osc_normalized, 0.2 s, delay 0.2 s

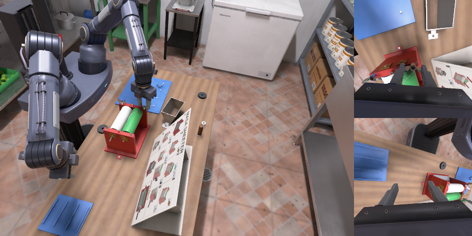R 355 -492 205, -15 40 -91, -31 85 42, 72. L 463 -92 160, 0 0 -100, 95 -31 0, 39. Base. Camera 766 -819 933, -13 67 -73, 96 27 8

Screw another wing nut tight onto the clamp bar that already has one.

[0.000, 0.000, 0.000, 0.000, 0.000, 0.000, -0.32, 0.000, 0.000, 0.000, 0.000, 0.000, -0.301, 0.49, 0.000, 0.000, 0.000]
